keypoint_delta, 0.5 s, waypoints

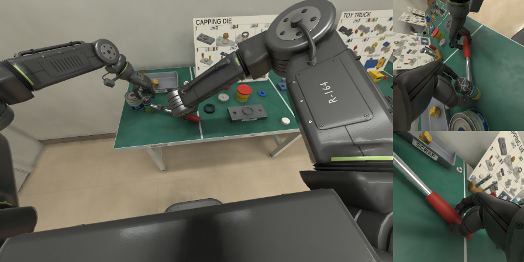R -39 465 389, 0 100 0, 23 0 97, 23, tips 13 21 104, 20 56 105, 5 57 105, -9 36 47, -18 35 42. L -217 398 433, -17 99 4, -97 -15 -21, 24, tips 12 -15 104, 13 -64 105, 6 -38 53, -8 -36 48, -18 -35 43. Base. Camera 495, 0 84 55, 100 0 0

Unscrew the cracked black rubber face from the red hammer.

R501502501503499515496499485t502517496i499493498m500491497r500500500l500500500 L500499500500499518510500483t501503501i500498501m500501509r500502505l501502506 B500500500
